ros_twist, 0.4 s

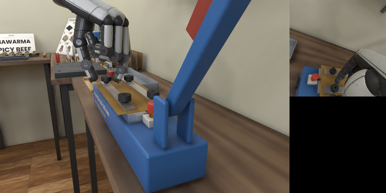R 515 -25 102, -1 1 -100, 89 -46 -1, 17, tips 21 39 176, 22 94 178, 9 62 106, -14 57 94, -30 55 85. Base. Camera 411 -507 205, 37 88 -31, 92 -39 0

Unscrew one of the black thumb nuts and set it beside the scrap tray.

twist: {linear: {x: 0.001, y: -0.001, z: 0.003}, angular: {x: 0.00, y: -0.02, z: -1.56}}
gripper: {position: 0.017}
thumb: {thumb_x: 0.000, thumb_y: 0.000, thumb_z: 0.000}
index: {index_x: 0.000, index_y: 0.000, index_z: 0.000}
middle: {middle_x: 0.000, middle_y: 0.000, middle_z: 0.000}
ring: {ring_x: 0.000, ring_y: 0.000, ring_z: 0.000}
little: {little_x: 0.000, little_y: 0.000, little_z: 0.000}
cmd_vel: {linear: {x: 0.000, y: 0.000}, angular: {z: 0.000}}
